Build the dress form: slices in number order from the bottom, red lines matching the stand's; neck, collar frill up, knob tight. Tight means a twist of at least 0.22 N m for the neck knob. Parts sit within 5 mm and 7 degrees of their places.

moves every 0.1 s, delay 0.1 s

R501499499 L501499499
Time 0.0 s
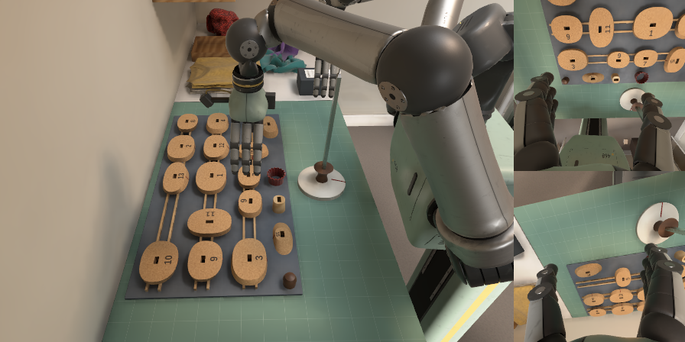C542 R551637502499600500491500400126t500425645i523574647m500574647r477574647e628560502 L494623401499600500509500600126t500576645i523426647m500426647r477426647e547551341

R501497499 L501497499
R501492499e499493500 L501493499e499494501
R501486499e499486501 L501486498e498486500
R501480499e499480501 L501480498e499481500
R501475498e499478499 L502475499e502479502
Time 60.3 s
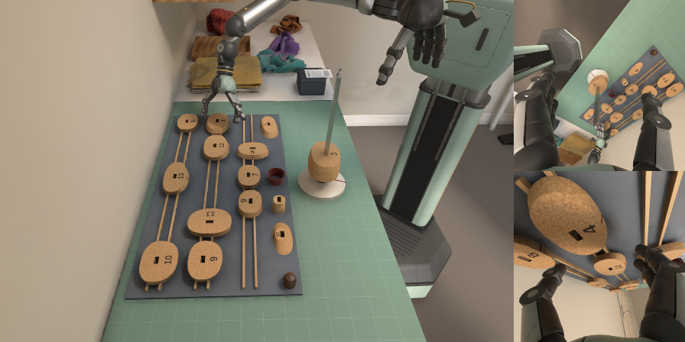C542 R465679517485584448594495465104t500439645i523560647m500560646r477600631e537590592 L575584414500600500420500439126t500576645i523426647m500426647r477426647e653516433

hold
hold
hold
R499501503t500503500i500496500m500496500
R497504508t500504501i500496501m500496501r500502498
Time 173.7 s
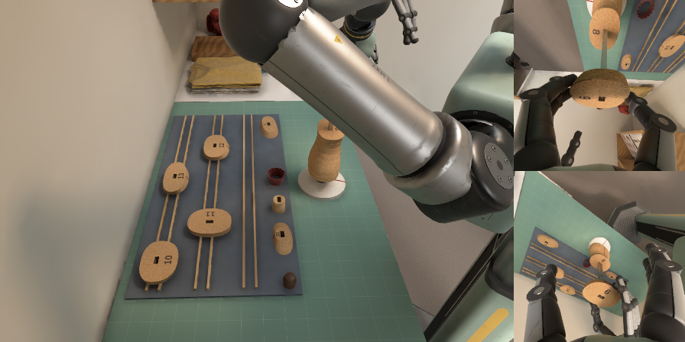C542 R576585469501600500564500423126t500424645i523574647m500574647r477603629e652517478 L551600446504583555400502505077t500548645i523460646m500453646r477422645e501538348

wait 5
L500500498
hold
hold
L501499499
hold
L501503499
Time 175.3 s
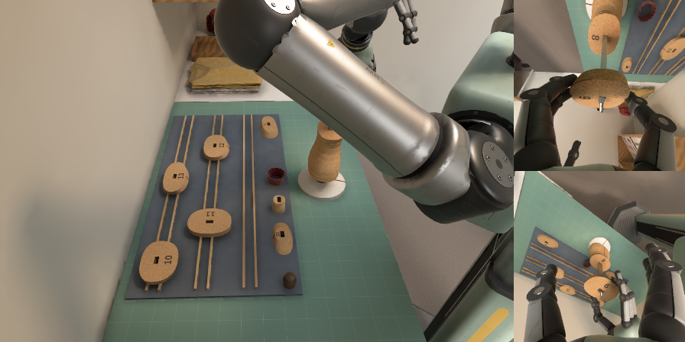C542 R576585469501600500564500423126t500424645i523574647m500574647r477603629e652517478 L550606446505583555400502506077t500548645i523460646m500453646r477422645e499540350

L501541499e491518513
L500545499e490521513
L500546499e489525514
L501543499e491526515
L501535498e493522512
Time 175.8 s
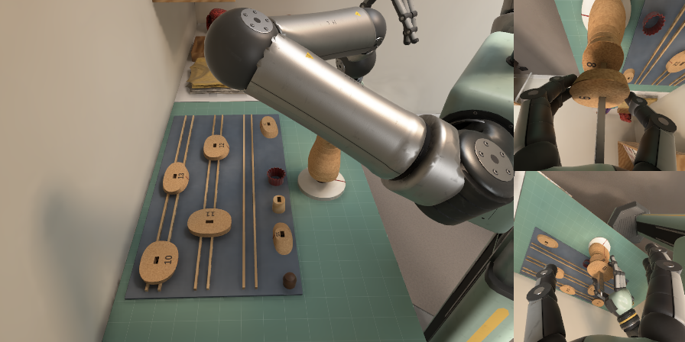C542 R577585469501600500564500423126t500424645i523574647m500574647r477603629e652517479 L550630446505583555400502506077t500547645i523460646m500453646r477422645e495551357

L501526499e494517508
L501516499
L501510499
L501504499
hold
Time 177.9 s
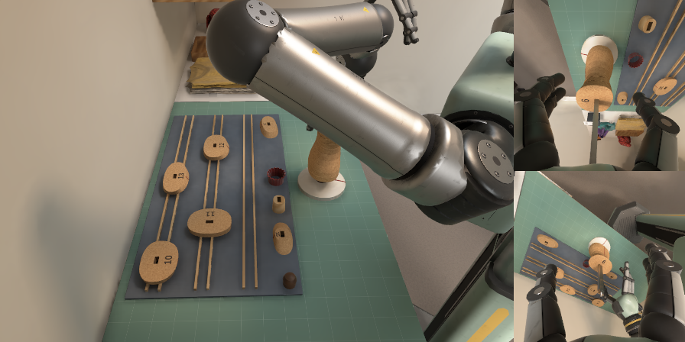C542 R577585469501600500564500423126t500424645i523574647m500574647r477603629e652517478 L547631430502594535400501505103t500562645i523441647m500441646r477402633e496547354

L463494491502499499500
L455496486r500499499
L453499482503499500500
L453502480503498500500
L455505479503498500500e498519455
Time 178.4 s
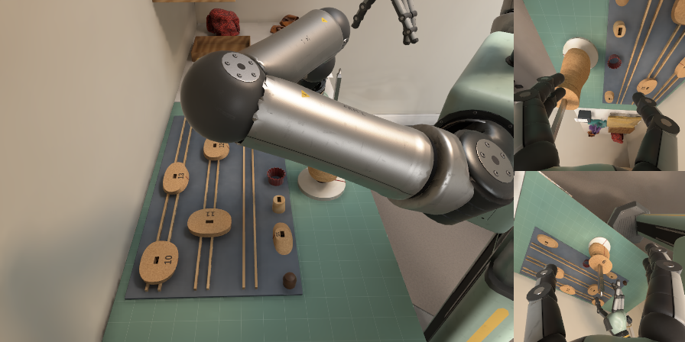C542 R576585469501600500564500423126t500424645i523574647m500574647r477603629e652517479 L524630424503592538400502503103t500561645i523441647m500441646r477398629e490554333

L456508478502499500500
L456510476502499500500
L458512475503498500500
L458514473503498500500
L459514473503498500500
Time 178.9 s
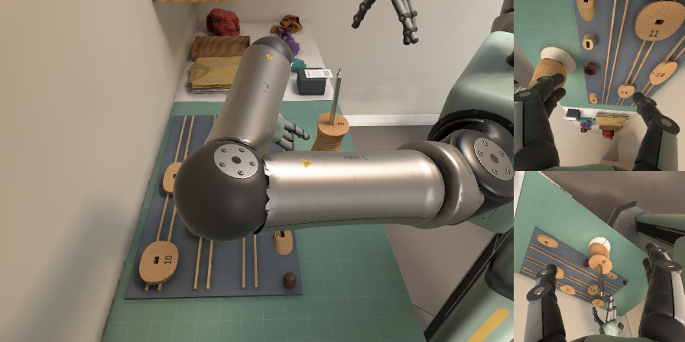C542 R576585469501600500564500423126t500424645i523574647m500574647r477603629e652517479 L502635412503591542400503501103t500562645i523441647m500441646r477398629e491566309

L461515473
L461517472502499500500e511515474
L462518473503498500500
L463518472503498501500
L465519471502498501500
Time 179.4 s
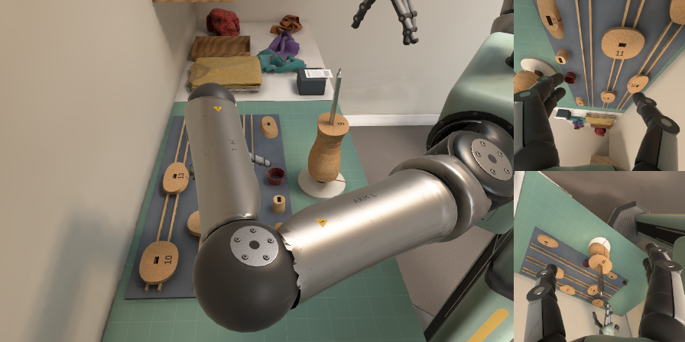C542 R576585469501600500564500423126t500424645i523574647m500574647r477603629e652518478 L477645396503588547400504498103t500562645i523441647m500441646r477398629e496577292

L464520470502498500500
L465520471503499500500
L465521471503499500500
L466521471502498500500
L466522469502498500500
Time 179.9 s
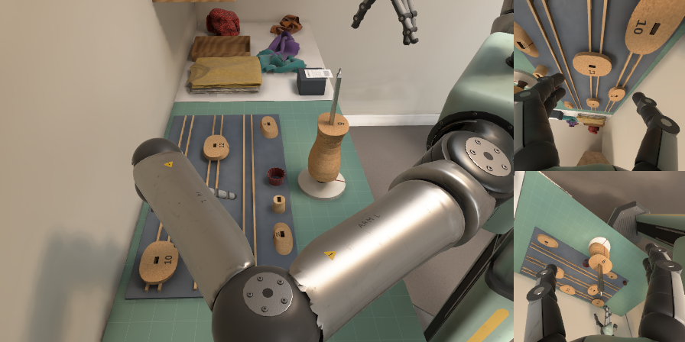C542 R576585469501600500564500423126t500424645i523574647m500574647r477603629e652517478 L457657380502586551400505497103t500562645i523441647m500441646r477398629e501584284

L467523470503498501500e501503498
L468522472503498501500
L472518475
L480514481501499500500
L489508489
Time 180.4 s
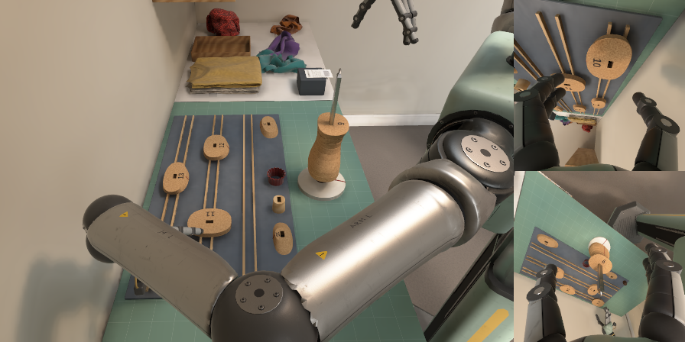C542 R576585468501600500564500423126t500424645i523574647m500574647r477603629e652517479 L440668365501584554400505494103t500562645i523441647m500441646r477398629e500586285

L496503494
hold
hold
hold
hold
hold
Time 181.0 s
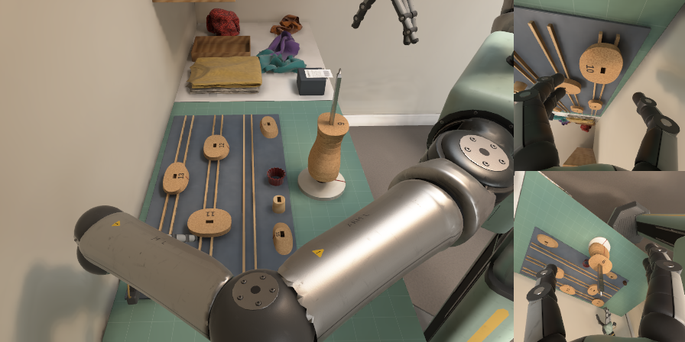C542 R576585469501600500564500423126t500424645i523574647m500574647r477603629e652517479 L437671362501584555400505494103t500562645i523441647m500441646r477398629e500587285

L501499501
L502498502
hold
hold
hold
L501504502
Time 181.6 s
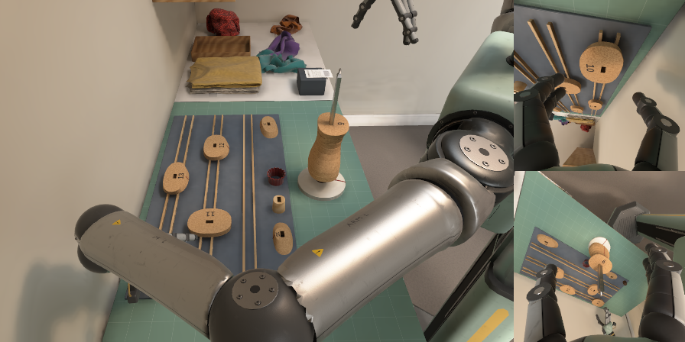C542 R576585469501600500564500423126t500424645i523574647m500574647r477603629e652517479 L437670363501584555400505494103t500562645i523441647m500441646r477398629e500587285

L501511503500501500500
L502522506500503500500
L501530508500503501500
L501531508500502501500
L501527507
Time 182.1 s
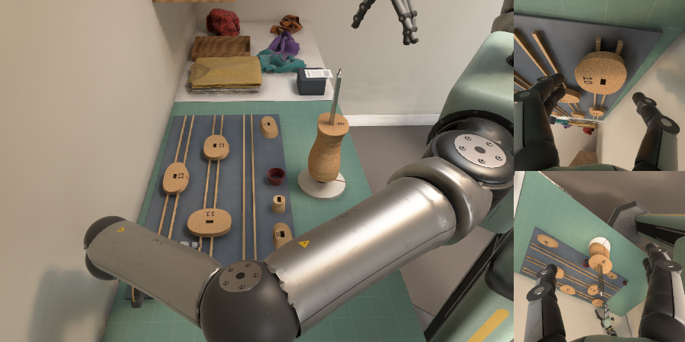C542 R576585469501600500564500423126t500424645i523574647m500574647r477603629e652517479 L437680365502584555400505497103t500562645i523441647m500441646r477398629e497589289

L502520506
L502511504
L502504503
hold
L501499500
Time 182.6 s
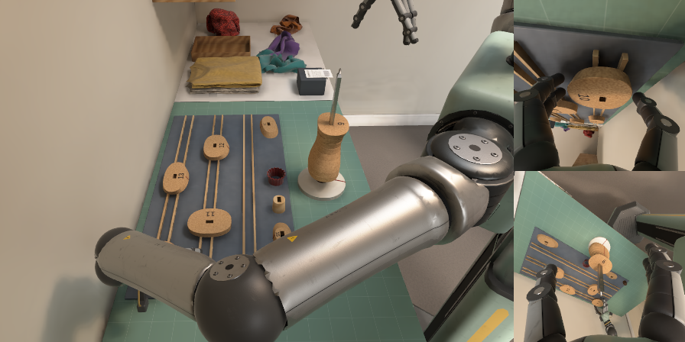C542 R576585469501600500564500423126t500424645i523574647m500574647r477603629e652517479 L437690368502584555400504498103t500562645i523441647m500441646r477398629e495592293

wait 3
L501500501t500496500i500504500m500504500
Lt500493500i500507500m500507500
Lt500490500i500510500m500510500
Lt500490500i500511500m500511500
Lt500492500i500505500m500506500
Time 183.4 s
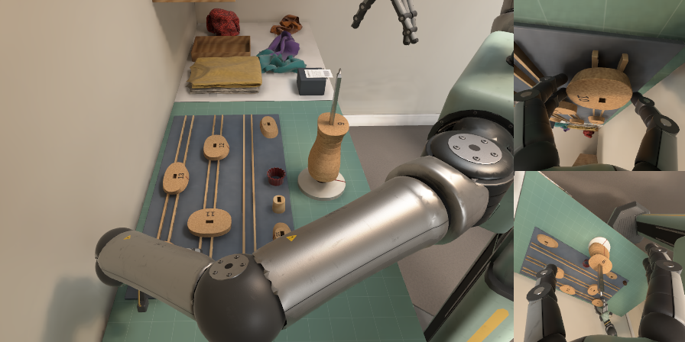C542 R576585469501600500564500423126t500424645i523574647m500574647r477603629e652517479 L437690368502584555400504498094t500557645i523446647m500445646r477398629e494592294

Lt500505500i500505500m500501500
Lt500499500m500506500r500501501
Lt500492501i500508500m500511501r500505504
Lt500484500i500511499m500515500r500506505
Li500509500m500513500r500506505
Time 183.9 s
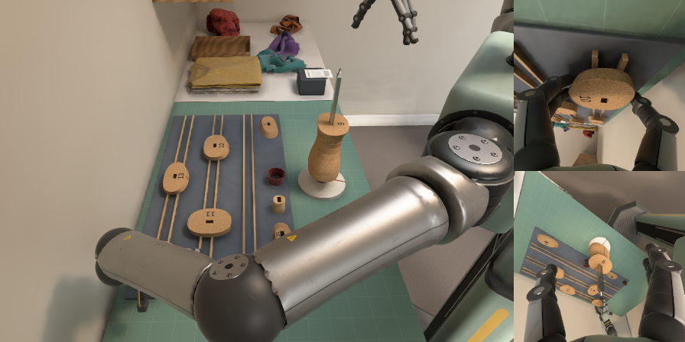C542 R576585469501600500564500423126t500424645i523574647m500574647r477603629e652517479 L437690368502584555400504498087t500555645i523455647m500450646r477398630e494592293

Lt500481499i500512499m500518499r500506505
L502498500t500481499i500513499m500519499r500507505
L502492500r500507504
L502483501r500507504
L505469503500501500500r500507504e503486495
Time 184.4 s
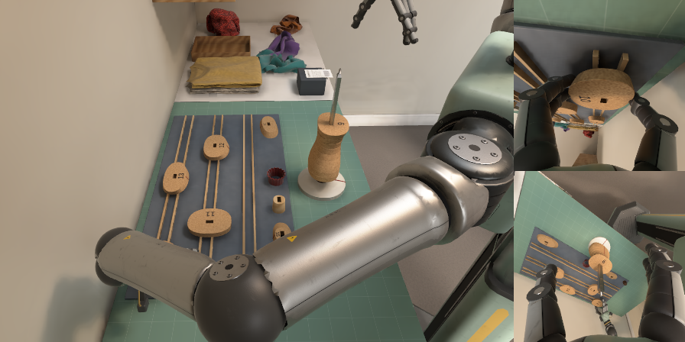C542 R576585469501600500564500423126t500424645i523574647m500574647r477603629e652517479 L437690368502584555400504498083t500553645i523458647m500451647r477408637e495592293

L509458505r500507504e506484492
L517454511r500507504
L526456516r500507503
L531460520500501500500
L534463522
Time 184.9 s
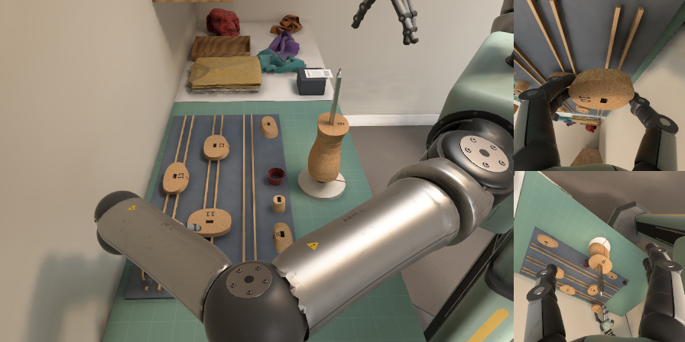C542 R576585469501600500564500423126t500424645i523574647m500574647r477603629e652517479 L444669373502584555400504498083t500553645i523458647m500451647r477419644e499586286

L535464523
L535464523499502499500
L534465523
L535464524500501500500
L536464524
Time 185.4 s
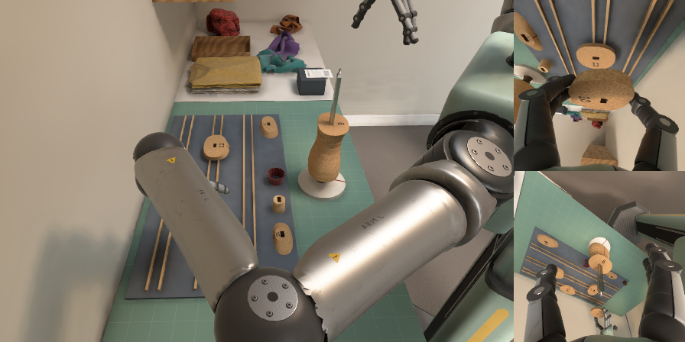C542 R576585469501600500564500423126t500424645i523574647m500574647r477603629e652517479 L462649385504584554400504500083t500552645i523458647m500451647r477422645e501583284

L535464523500501500500
L535464523500502500500e494484512
L535465523e494481513
L535464523
L536465523500501499500
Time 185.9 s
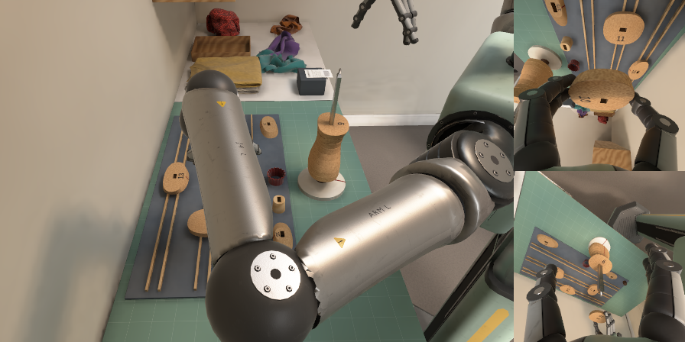C542 R576585469501600500564500423126t500424645i523574647m500574647r477603629e652517479 L481630398504584555400503501083t500553645i523458647m500451647r477422645e499576287

L535465523
L534465523500502500500
L535465523
L536465524e497471525
L537467524500501500500
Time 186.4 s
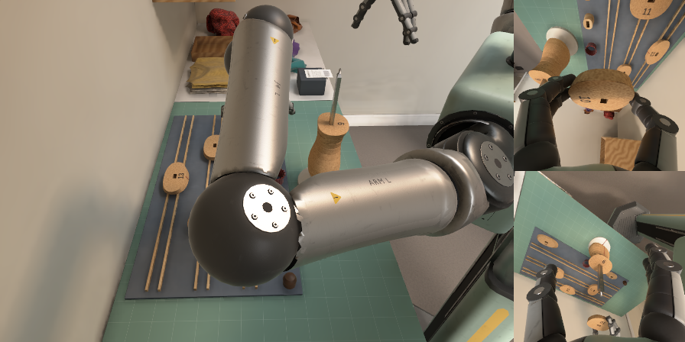C542 R576585469501600500564500423126t500424645i523574647m500574647r477603629e652517479 L498613409505584554400504503083t500553645i523458647m500452647r477422645e496565298

L537471524
L538475526
L540479527500501500500
L542483528e503474536
L542488528500501500500e506474536
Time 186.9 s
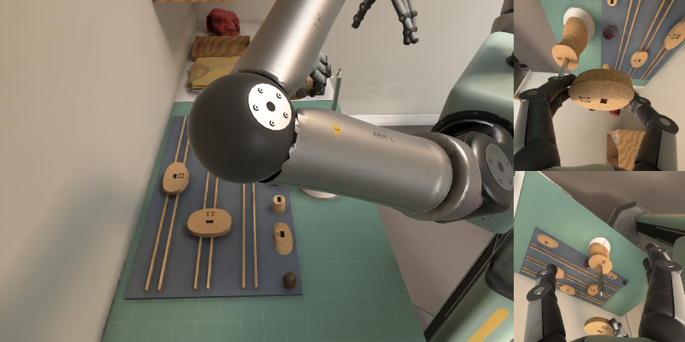C542 R576585469501600500564500423126t500424645i523574647m500574647r477603629e652517478 L520596425505584554400504504083t500553645i523458647m500452647r477422645e496549315

L541493527e506479537
L541496527501501500500e507482539
L540499527e508484540
L536502524500501499500e509487537
L528502517
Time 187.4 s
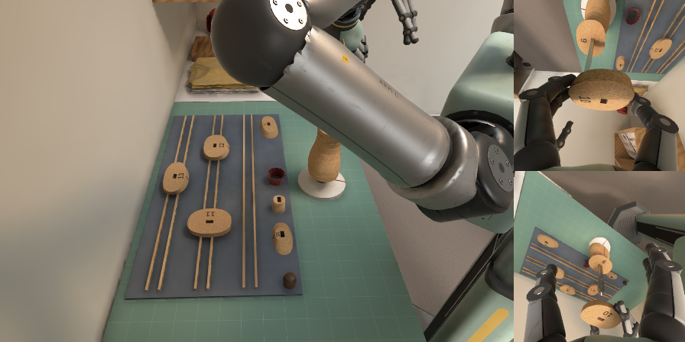C542 R576585469501600500564500423126t500424645i523574647m500574647r477603629e652517478 L543592440506584554400504506083t500553645i523458647m500452647r477422645e501537337

L518501510501501500500
L508500503
hold
L500499498
hold
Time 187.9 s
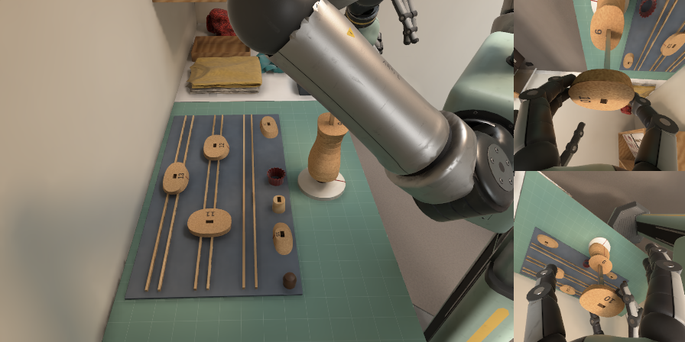C542 R577585469501600500564500423126t500424645i523574647m500574647r477603629e652517478 L552593446507584554400504507083t500552645i523458647m500452647r477422645e503534346

hold
hold
L500500498
L500500497
hold
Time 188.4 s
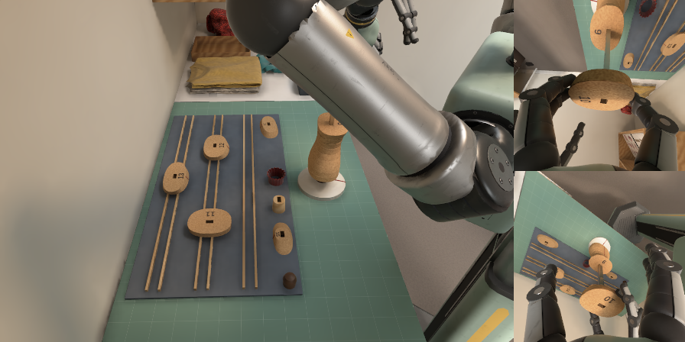C542 R577585469501600500564500423126t500424645i523574647m500574647r477603629e652517478 L551593446507584554400504507083t500552645i523458647m500452647r477422645e503534345

hold
hold
L501504499500499500500
L501509499500498500500
L501513499
L501514499
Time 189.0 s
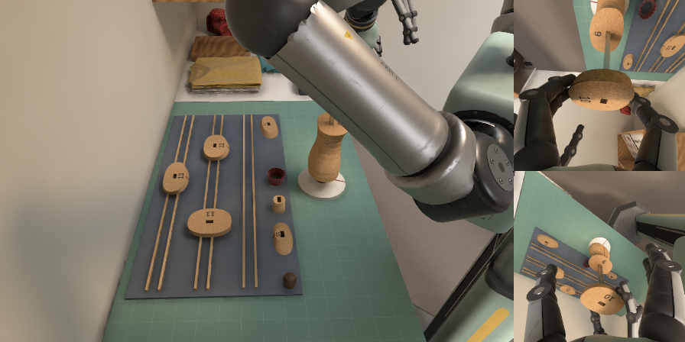C542 R577585469501600500564500423126t500424645i523574647m500574647r477603629e652517479 L551596445506584554400504505083t500552645i523458647m500452647r477422645e503535346

L501514499
L501515498
L501517498
L501522499
L501531499e494511510
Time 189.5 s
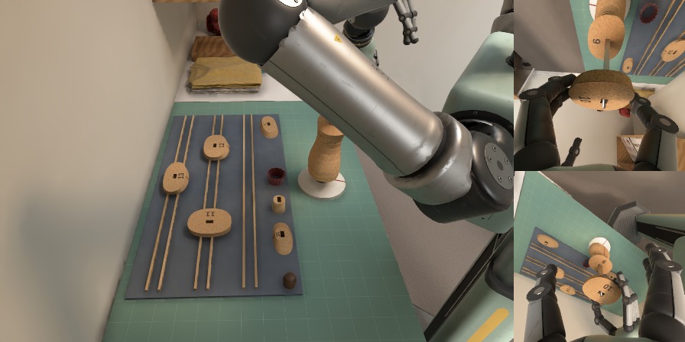C542 R576585469501600500564500423126t500424645i523574647m500574647r477603629e652517479 L551603445506584555400504505083t500553645i523458646m500452647r477422645e500538349

L501540499e492516513
L501546499e490521516
L501547499e489525517
L501539499e491522515
L501529499e494518511
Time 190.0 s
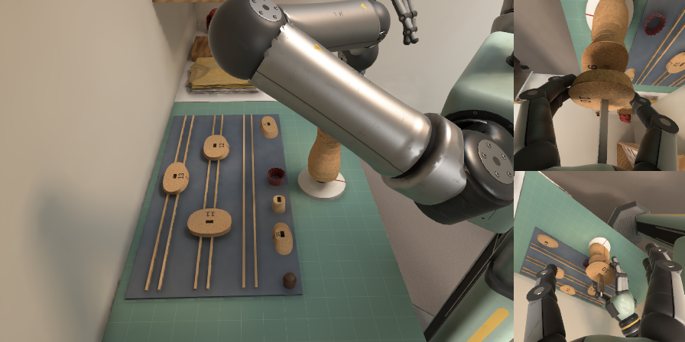C542 R576585469501600500564500423126t500424645i523574647m500574647r477603629e652517479 L551627445506584554400504505083t500553645i523459647m500452647r477422645e496548356

L501519499e496513507
L501511499
L501505499
hold
hold
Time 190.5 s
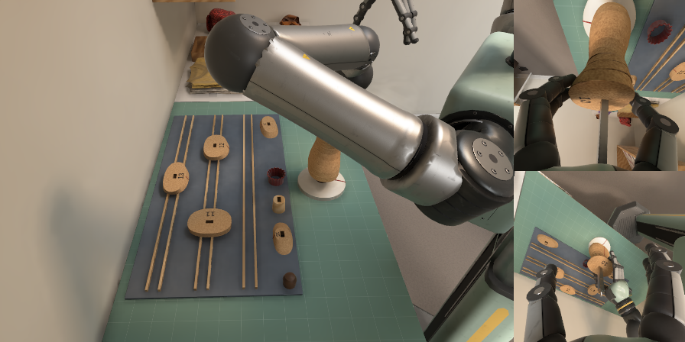C542 R576585469501600500564500423126t500424645i523574647m500574647r477603629e652517478 L551636445506584555400504505083t500553645i523459647m500452647r477422645e494553360

Lt500485500i500509499m500514499
L500500499t500495500i500503500m500505500
L500499499t500501500i500499500m500499500
L500498498499500500500
L500492493496500500500t500501500i500499500m500499500
L499486486493500501500i500499500
L499483480491500501500t500503500i500496500m500497500r500497499
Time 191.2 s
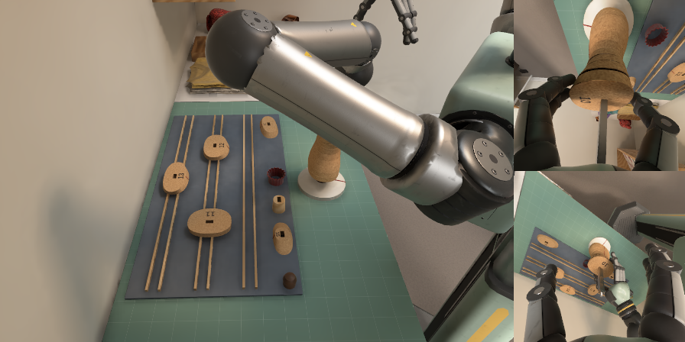C542 R576585469501600500564499423126t500424645i523574647m500574647r477603629e652517478 L551634444506586551400504505087t500555645i523457647m500450646r477422645e495552359

L498483475489500501500t500507500i500491500m500493500r500490495
L497484473488500501500t500510500i500485500m500490500r500486493
L498487474489499501500t500511500i500484500m500490500r500486492
L498486483493497501500t500507500r500488492
L497482493498495501500t500502500r500489492e507487491
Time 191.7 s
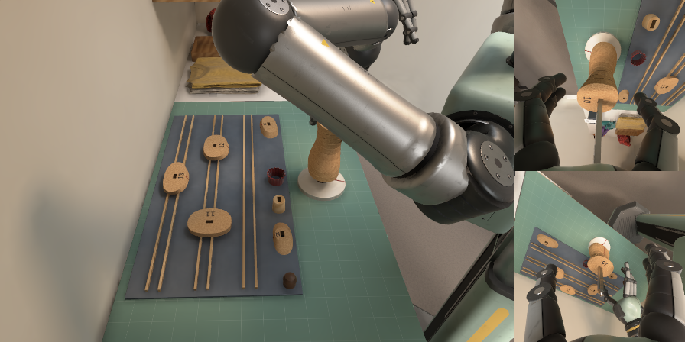C542 R576585469501600500564500423126t500424645i523574647m500574647r477603629e652517478 L550626430504594534400503503108t500565645i523441647m500439647r477408637e498543353

L494470496501491500500t500499500e509483485
L490459495501487500500t500498500r500495496e510481479
L486452493502485500500r500498498e512481476
L483450491502484501500t500499500e512483474
L477453489502483501500e513484473
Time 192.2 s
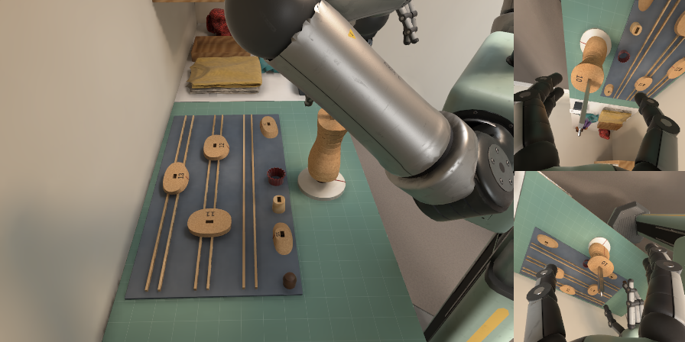C542 R577585469501600500564500423126t500424645i523574647m500574647r477603629e652517479 L545609428497593536401503485109t500565645i523438647m500438647r477398630e503534343

L472457488502483501500r500498498e517483469
L466464486502484501500r500497497e516486469
L461471484502484501500e516489469
L456481482502483501500e510495472
L453492481502483502500e502502478
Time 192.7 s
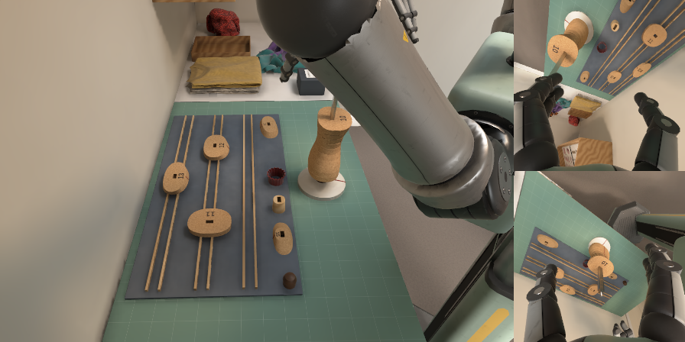C542 R577585469501600500564500423126t500424645i523574647m500574647r477603629e652517479 L527588422485592537411503455109t500564645i523438647m500438647r477400631e511526326

L454509482502483502500e500505482
L458524484502483502500e497508486
L465534486502484503500e490512494
L470540488502484503500e485514501
L474544489501483502500e484514506
